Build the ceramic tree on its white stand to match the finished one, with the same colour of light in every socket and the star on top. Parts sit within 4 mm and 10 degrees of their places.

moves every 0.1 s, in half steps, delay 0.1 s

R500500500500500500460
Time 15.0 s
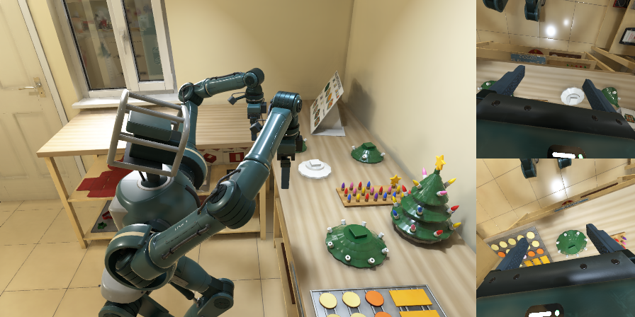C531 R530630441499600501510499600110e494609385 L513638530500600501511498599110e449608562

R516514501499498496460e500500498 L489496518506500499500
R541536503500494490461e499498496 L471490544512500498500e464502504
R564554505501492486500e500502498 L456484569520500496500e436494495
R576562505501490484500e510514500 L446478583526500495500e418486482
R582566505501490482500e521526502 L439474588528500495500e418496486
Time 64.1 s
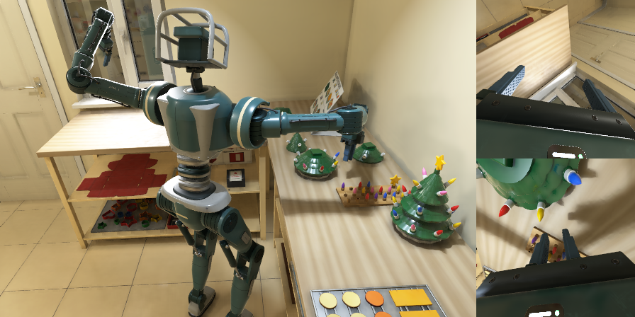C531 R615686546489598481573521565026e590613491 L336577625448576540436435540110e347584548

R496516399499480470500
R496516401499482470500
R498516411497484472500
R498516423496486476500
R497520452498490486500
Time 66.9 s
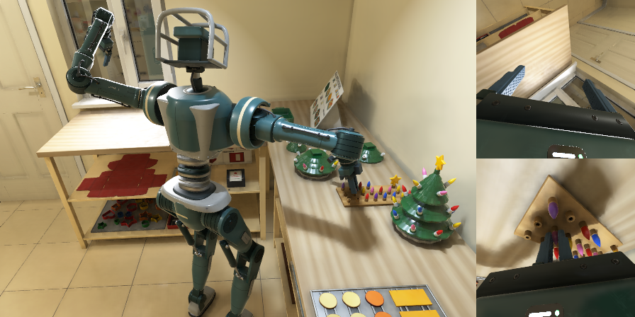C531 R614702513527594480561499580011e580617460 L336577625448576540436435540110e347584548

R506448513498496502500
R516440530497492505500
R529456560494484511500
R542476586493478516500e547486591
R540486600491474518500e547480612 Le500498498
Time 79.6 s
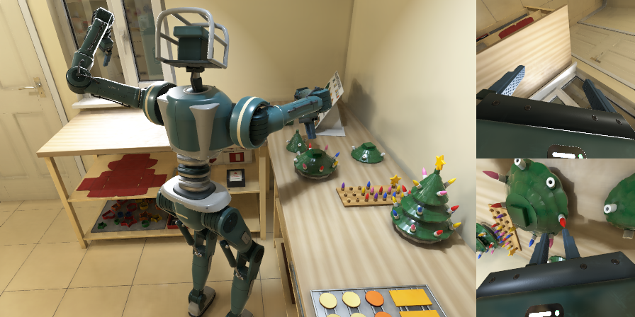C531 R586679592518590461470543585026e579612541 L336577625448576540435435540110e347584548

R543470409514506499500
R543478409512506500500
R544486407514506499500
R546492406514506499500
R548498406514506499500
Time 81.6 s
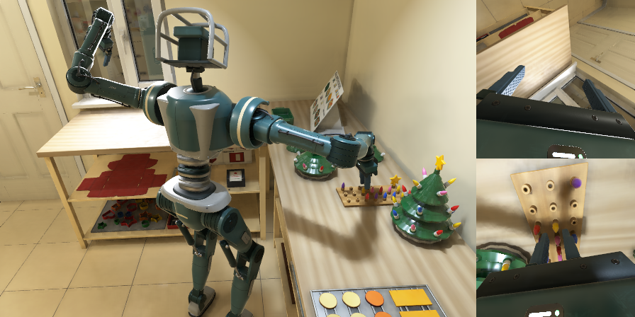C531 R623695513517599502487500599026e574618453 L336577625448576540436435540110e347584548

hold
R498502502
R498514502
R501528504
R500532502
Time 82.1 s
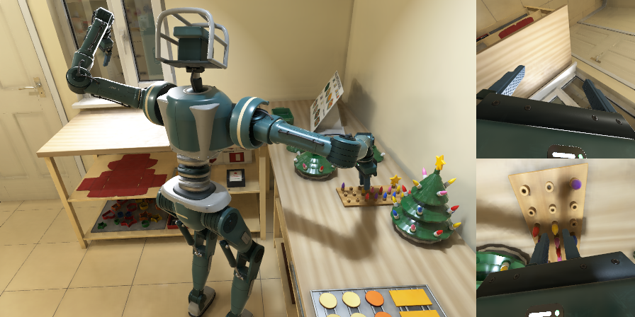C531 R623697513517599503487499599026e575618453 L336577625448576540436435540110e347584548

R500526500
R500518500
R500512500
hold
hold
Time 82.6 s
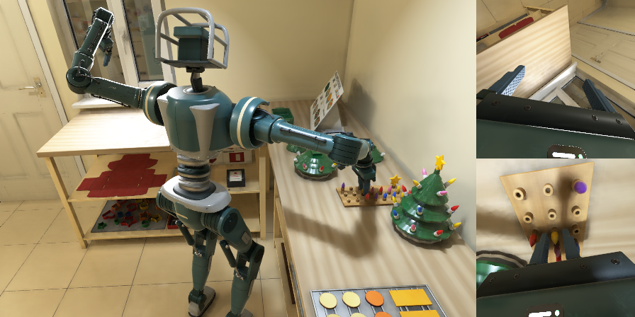C531 R623703514517599503488499599026e576618455 L336577625448576540436435540110e347584548

R500500502500500502482
hold
R500500500500500500500
hold
hold
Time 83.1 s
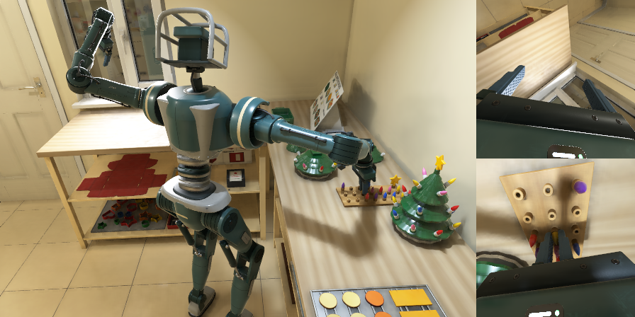C531 R623703514516599503488499599011e577618456 L336577625448576540436435540110e347584548

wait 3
R500482500
R498462502
R491444508500498498500
R482432515498496498500
R470428536493494495500
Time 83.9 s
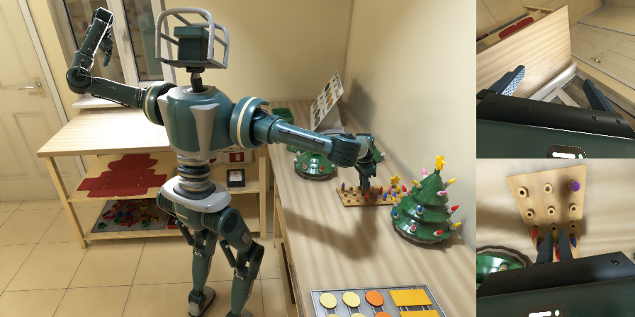C531 R623696514517599503487499599011e575618453 L336577625448576540436435540110e347584548

R455434557489490494500
R447440568486488492500
R444444571486486492500
R440450572486486490500
R438458574486486490500
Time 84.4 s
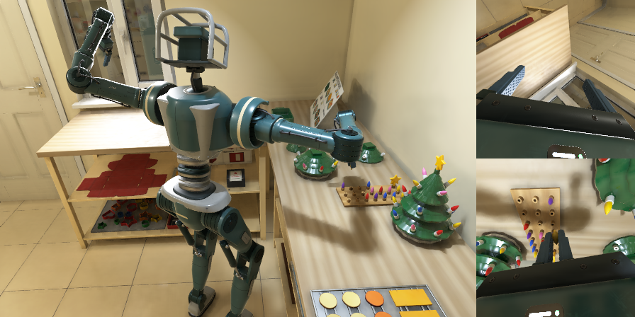C531 R612680527522597496479508597011e579616459 L336577625448576540436435540110e347584548

R437468576486486492500
R435478579488486492500e534472598
R436490583488486492500e530468610
R438498584488488492500
R434504583486488492500
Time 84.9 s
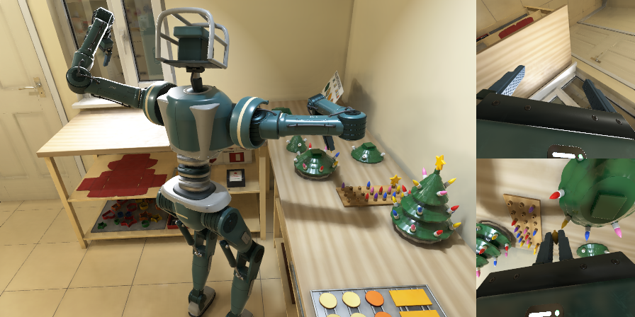C531 R594670550533594488467524591011e589610484 L336577625448576540436435540110e347584548

R434504583486486492500
R433514581488486492500
R435526579488486492500
R437532578488486492500e466506628
R439534578488486492500
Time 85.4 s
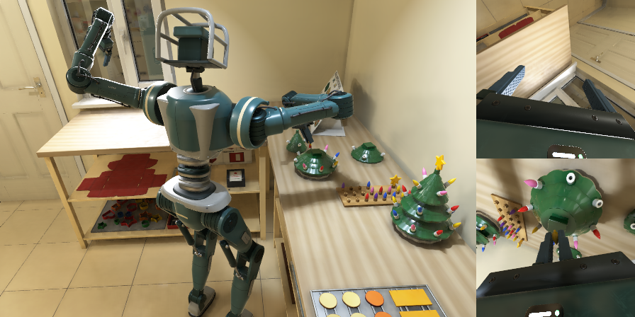C531 R576673572542589481459538583011e588608519 L336577625448576540436435540110e347584548

R445536569490488492500
R455536553491490494500
R477530529495492497500
R497524509
R506514499
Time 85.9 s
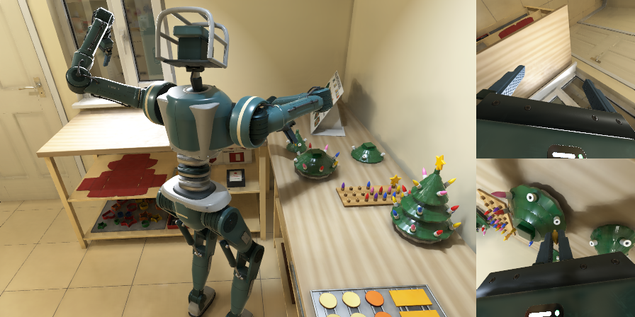C531 R563682587550584477454548575011e577612543 L336577625448576540436435540110e347583548

R504506499
hold
hold
R506510497502500502500
R509520494
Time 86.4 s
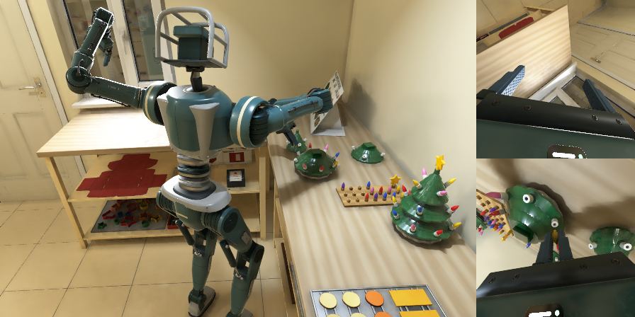C531 R564684587550584478454548575011e578613543 L336577625448576540436435540110e347583548

R509524492502500502500
R507520493
R507516493
R507514493
R505512493
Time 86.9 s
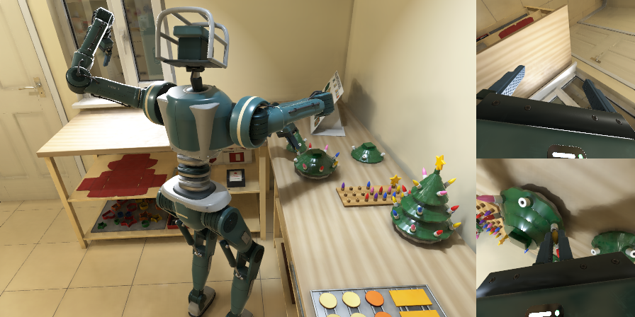C531 R566690586549585479453546576011e579615541 L336577625448576540436435540110e347583548

R503510495
R502506498
hold
hold
R500500500500500500514
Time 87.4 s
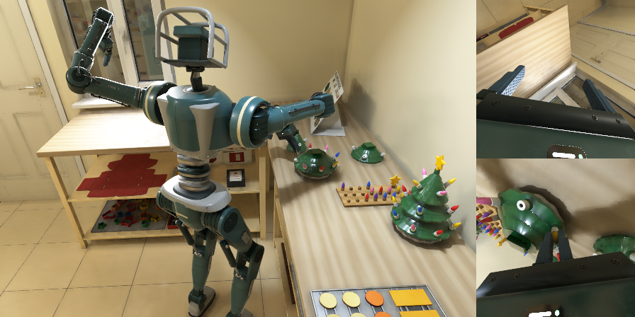C531 R567692585549585479453546576011e579616540 L336577625448576540436435540110e347583548

R500500500500500500511
hold
hold
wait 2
R493486505
R488470510
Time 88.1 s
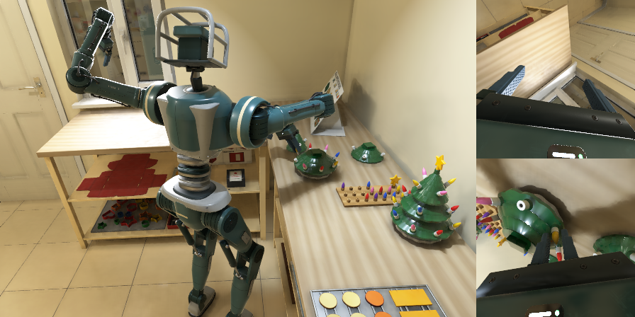C531 R567692585549585479453546576022e579616540 L336577625448576540436435540110e347583548

R489452508502502502500
R500440498503506504504
R530442472507512505500
R558452447511516506500
R573462432514518508500
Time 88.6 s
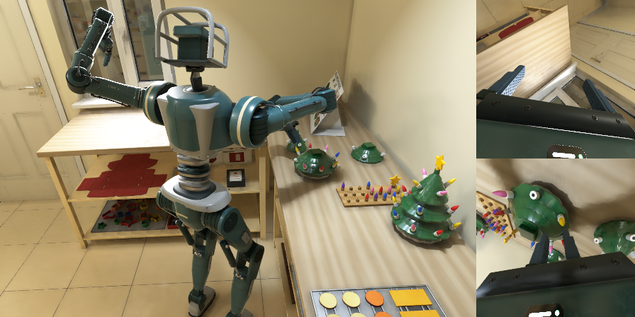C531 R567679584546586479456542579026e582610536 L335577625448576540435435540110e347583548

R575470432512520508500
R577478431511520506500
R577482431511518506500
R577490429514518508500
R575496430514520508500
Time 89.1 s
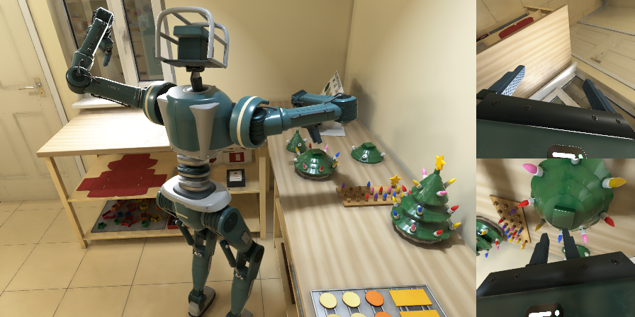C531 R588672565537591483468530590026e590608505 L336577625448576540435435540110e347583548

R575502430511520506500
R573508430511518506500
R573518430514518508500
R573526432514520508500
R571538434513520506500
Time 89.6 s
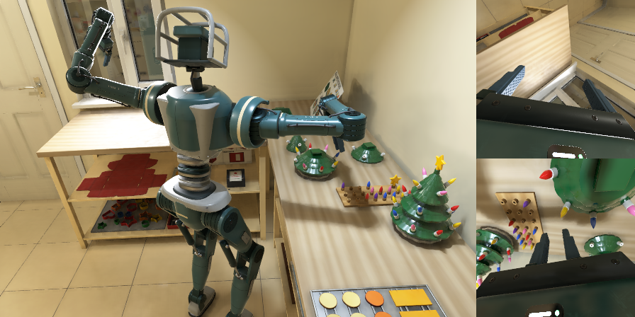C531 R608673546527596489483516597026e587612478 L336577625448576540435435540110e347583548

R568546437513520506500
R566552437514518508500
R563556442512518508500
R554558450509516506500
R542554460509512503500
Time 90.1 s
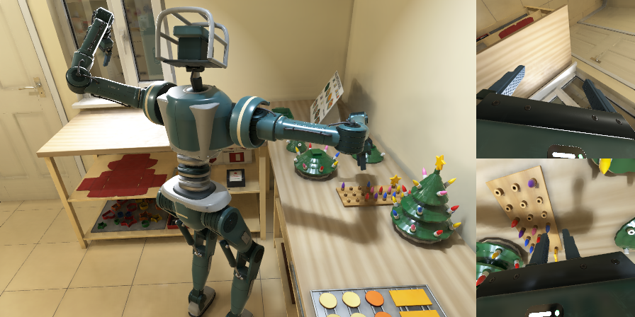C531 R624684531519598496498504600026e583615466 L336577625448576540435435540110e347583548

R524542475506508501500
R510528490
R502514498
R500504500
hold
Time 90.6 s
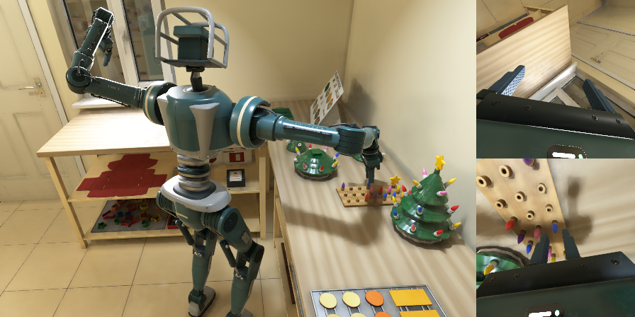C531 R632696524517599500506499600026e583616466 L336577625448576540436435540110e347583548

hold
R500514500
R500528502
R500530500
R500524500
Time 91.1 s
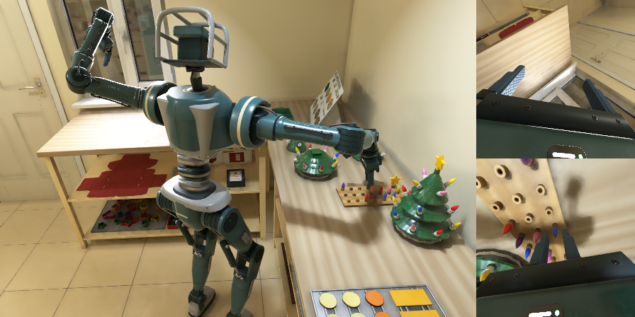C531 R632699524517599500506499600026e583617467 L336577625448576540436435540110e347583548

R500518500
R500512500
hold
hold
R500500500500498500482
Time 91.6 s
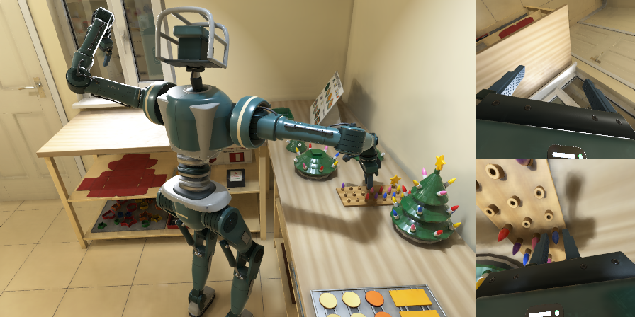C531 R632703524517599500506499600026e584617468 L336577625448576540436435540110e347583548

hold
hold
hold
hold
hold
R500484500
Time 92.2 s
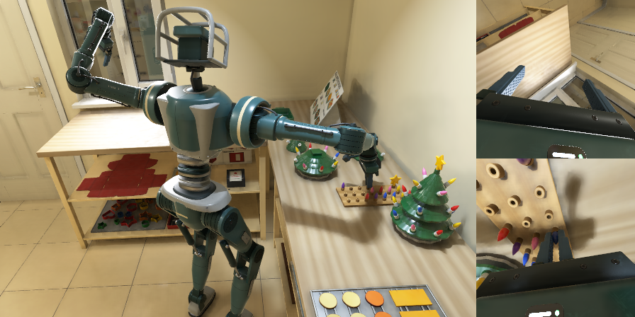C531 R632703524517599500506499600011e584617468 L336577625448576540436435540110e347583548

R500466500
R493446505500498498500
R478438512499496496500
R452448527496488491500
R426464540496482487500
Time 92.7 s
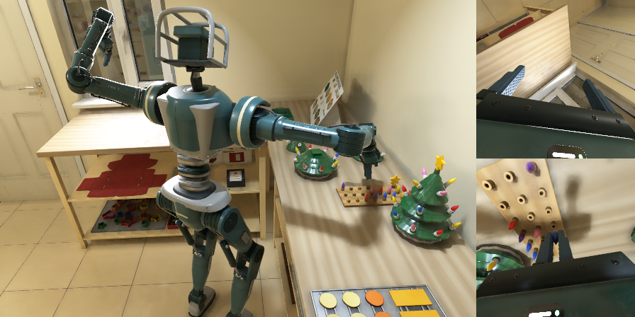C531 R629691525519598500503499600011e582616464 L336577625448576540436435540110e347583548

R413474548495480485500
R411476549495480483500
R409478549495480483500
R411480547495478485500
R412482550495478485500
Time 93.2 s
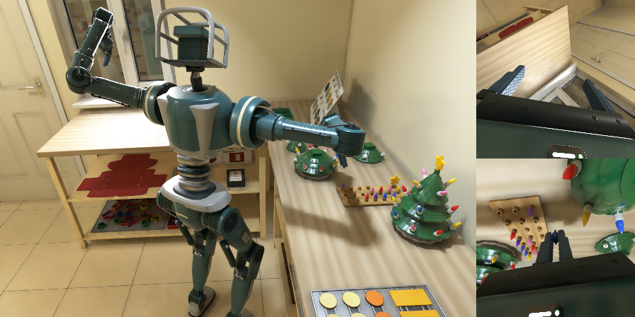C531 R605684538535594501484505599011e582616464 L336577625448576540436435540110e347583548

R412484552495480485500
R410488553495480485500e530498578
R410492551495478483500e529498592
R411494549495478483500e523502608
R409500549495480485500e516510623
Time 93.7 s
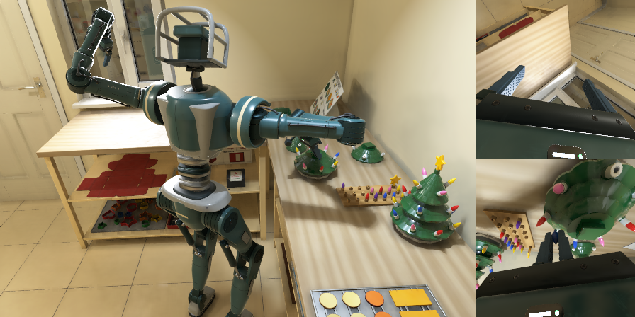C531 R581680552549587505466513593011e588616482 L336577625448576540436435540110e347583548

R410502551495480485500e506516635
R412502552495478485500e489518644
R421506547496480487500e480502636
R438514538496484489500e474488616
R469518522499490492500e478488571
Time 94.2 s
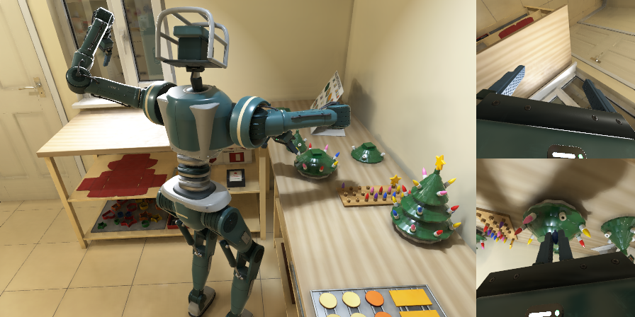C531 R558681565559580512452523585011e588619518 L336577625448576540436435540110e347584548

R496520509e490492526
R504514501e499492504
Re498494502
hold
R500500500
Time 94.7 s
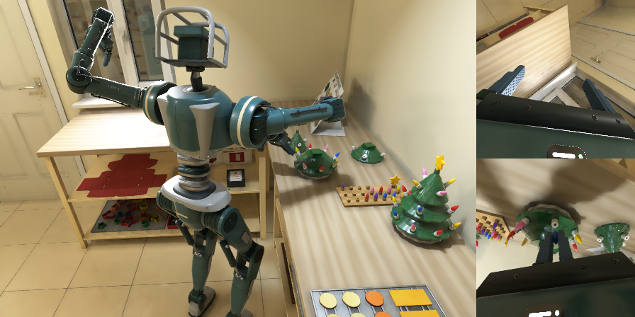C531 R557685567561578513450524583011e585616527 L336577625448576540436435540110e347583548

R502502500
R506510501502498502500
R511520502
R513522502502498502500
R513518502
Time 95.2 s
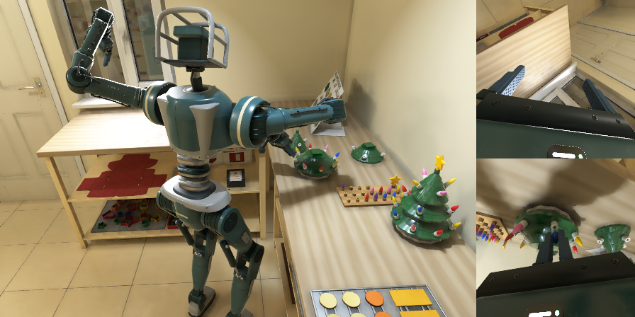C531 R558687567560579515449523583011e586617526 L336577625448576540436435540110e347583548

R510514500
R508512501
R509512503
R507512503
hold
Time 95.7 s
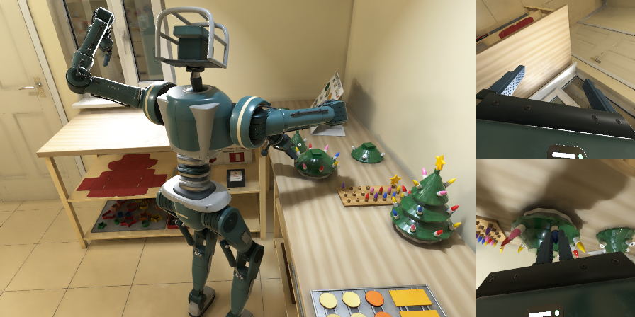C531 R561691567559579515449522583011e587618524 L336577625448576540436435540110e347583548

hold
hold
R502502500500500500514
R502502500500500500511
hold
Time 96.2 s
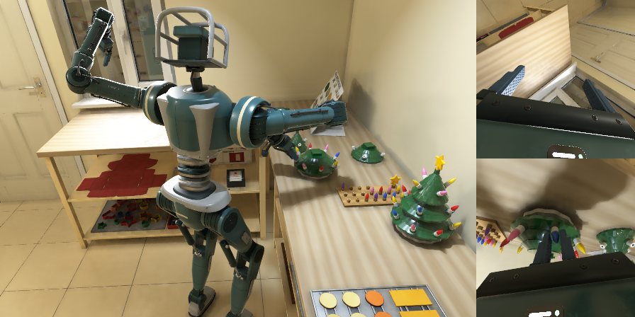C531 R561692567560579515449522583022e587619524 L336577625448576540436435540110e347584548

hold
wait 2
R490484500
R484468499
R489450504502502500500
R506440509502504500540
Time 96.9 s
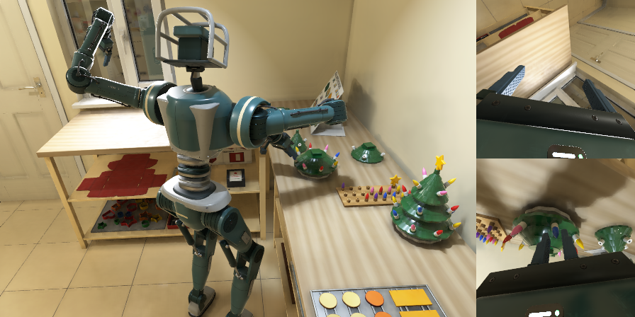C531 R559687567559579515449522583022e586617524 L336577625448576540436435540110e347583548

R546448516504506501540
R586464525506510501538
R605478530506510501500
R608482533508510501500
R605486532508510501500
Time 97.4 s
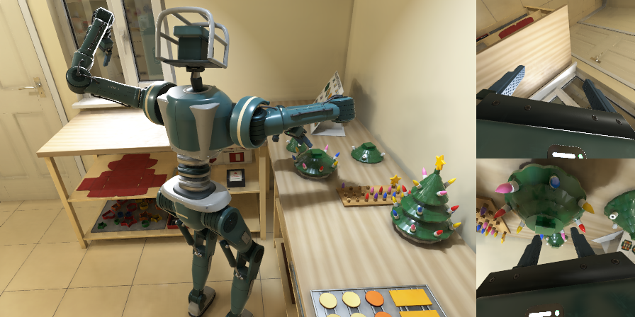C531 R577677573560579514455518588060e589610513 L336577625448576540436435540110e347584548

R605490530508510499500
R607494529508508499500
R607496529506508501500
R607500529506510501500
R607502529508510501500
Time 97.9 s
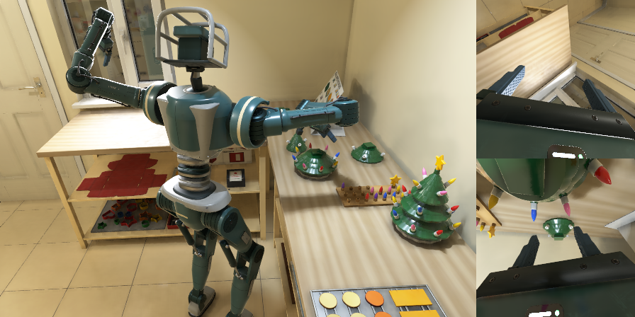C531 R606675581561578514463512592066e590610505 L336577625448576540436435540110e347584548

R607506529508510501500
R605510530508510501500
R601516533508508499500
R602520535508508499500
R601526533508510501500
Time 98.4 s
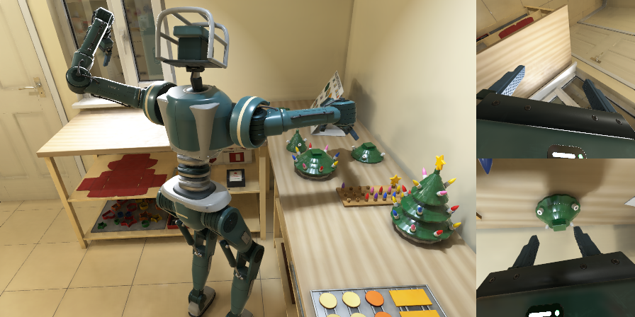C531 R634677589562578514472505596066e590612510 L336577625448576540436435540110e347584548

R597532529506510501500
R584534524506508499500
R567532520506506499500
R541530513
R516528507
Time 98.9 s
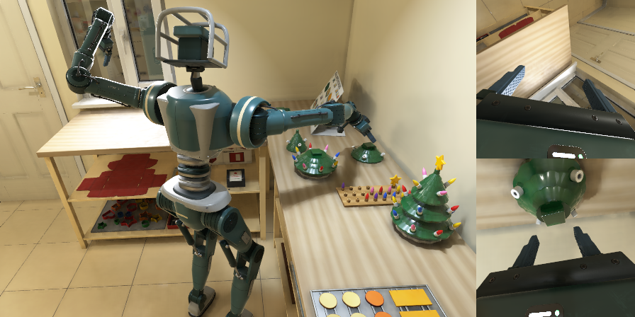C531 R657685596562577513480500598066e586620526 L336577625448576540436435540110e347584548

R501518504
hold
hold
hold
R498514502
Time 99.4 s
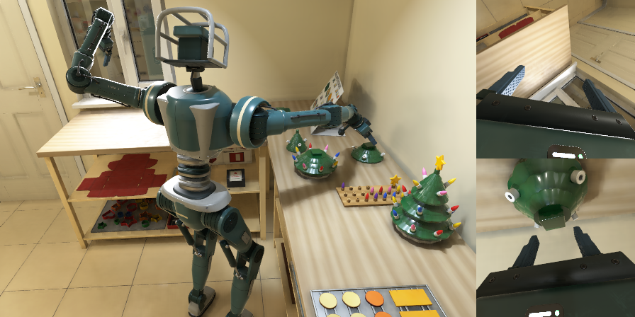C531 R658688596562577513480500598066e584623529 L336577625448576540436435540110e347583548

R498526502
R498528500
R498522500
R498516500
R500512500
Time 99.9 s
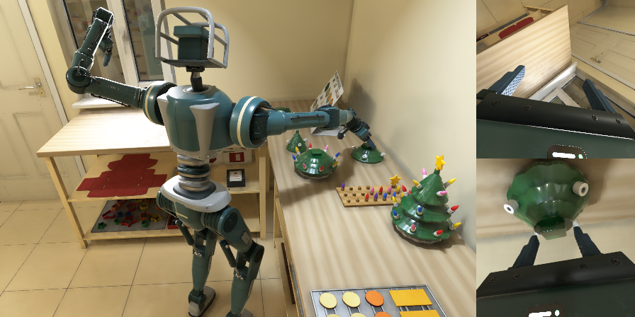C531 R657693596562577513480500598066e583626531 L336577625448576540436435540110e347583548

hold
hold
hold
R500500500500500500464
R500500500
hold
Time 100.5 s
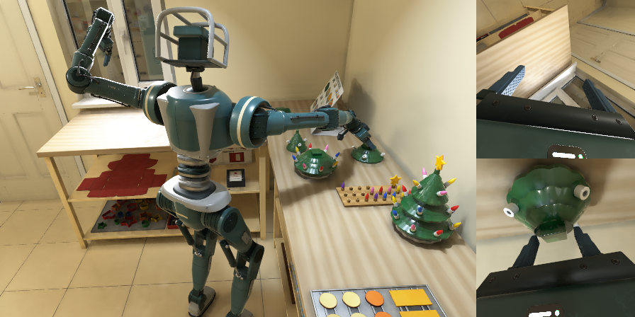C531 R658694596562577513480500598065e583627531 L336577625448576540436435540110e347583548

hold
hold
hold
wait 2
R500484502
R500468502
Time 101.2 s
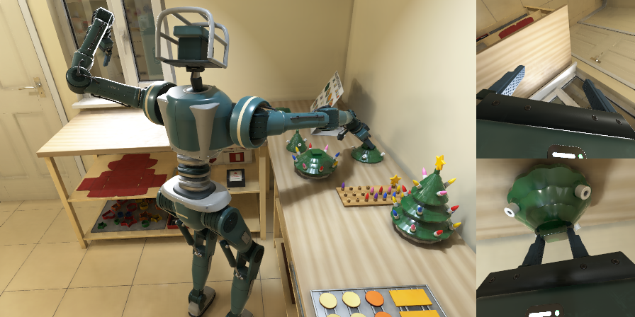C531 R658694596562577513480500598043e583627531 L336577625448576540436435540110e347583548

R500454500
R500456498
R500470500
hold
hold
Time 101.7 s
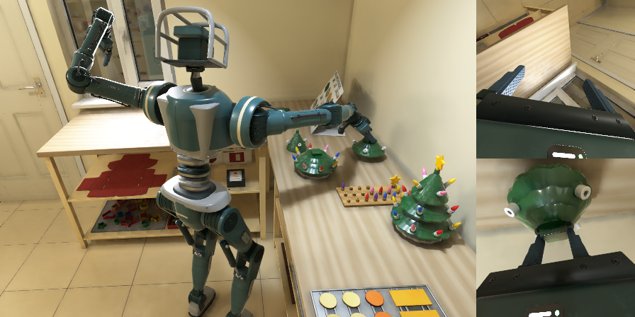C531 R657686597562577513480500598043e585622529 L336577625448576540436435540110e347583548

hold
R498466498
R491434496
R465420486502502500500e518444452 Le500500500
R437430475502504500500
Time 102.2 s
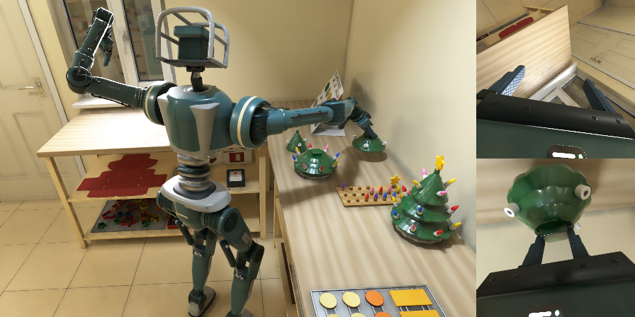C531 R656677596562577513480500598043e586618526 L336577625448576540436435540110e347583548

R415452467500504500500
R404472462500506500500
R399482459500506500500
R395482460500506500500
R395482460498506500500
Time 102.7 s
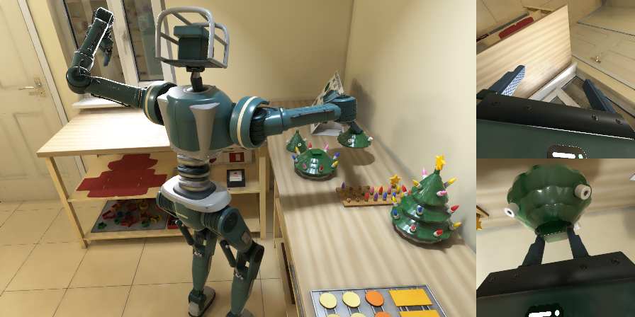C531 R632667586563577511484499599043e590609509 L336577625448576540436435540110e347583548

R398484462498506500500
R398486464500506502500
R398486464500506502500
R398486462500506500500
R400486461500506500500e497488507
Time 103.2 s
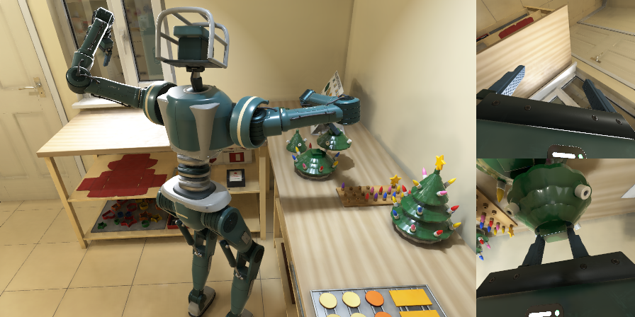C531 R605663576563577507489499599043e590607502 L336577625448576540436435540110e347583548

R410490465500506500500
R426498471500506500500
R454512482
R479520494
R494514499
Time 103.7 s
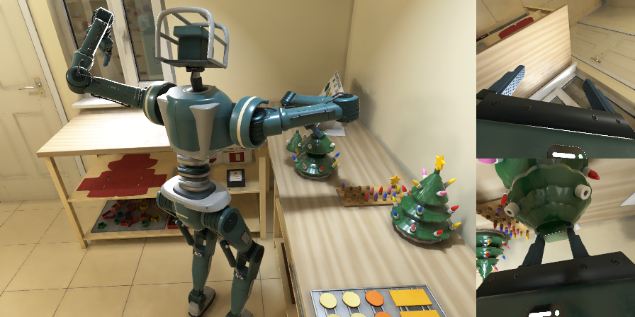C531 R586663569564577505494499600043e590605504 L336577625448576540436435540110e347584548

hold
hold
R498506498
R495514497498500500500
R495518497
R498516498
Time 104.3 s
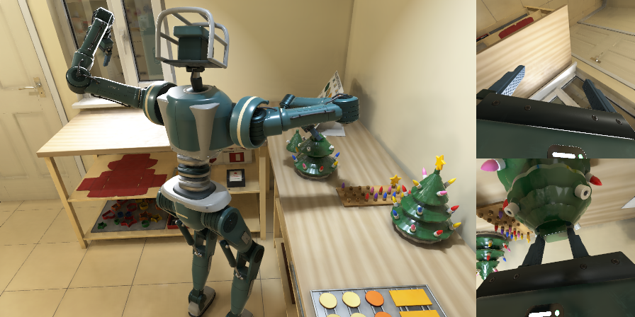C531 R585666568563577504494500600043e590607505 L336577625448576540436435540110e347584548

R500516500
R500514500
R498512500
R498510500
R498506500500500500500
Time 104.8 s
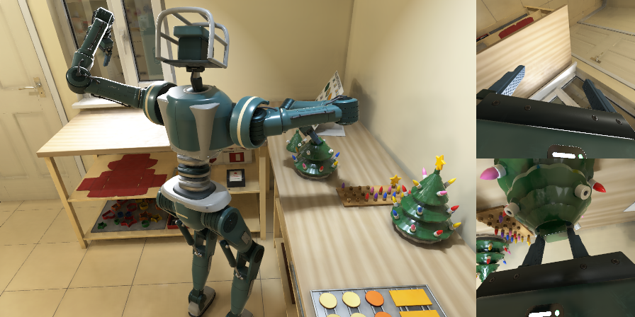C531 R585670568563577504494500600043e590609506 L336577625448576540436435540110e347584548

R498504500
hold
hold
R500502500500500500517
hold
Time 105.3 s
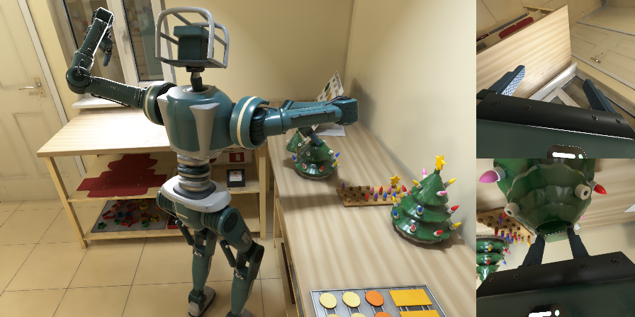C531 R585671568564577504494500600043e590609506 L336577625448576540436435540110e347584548

hold
hold
hold
hold
R500484500
R500466498
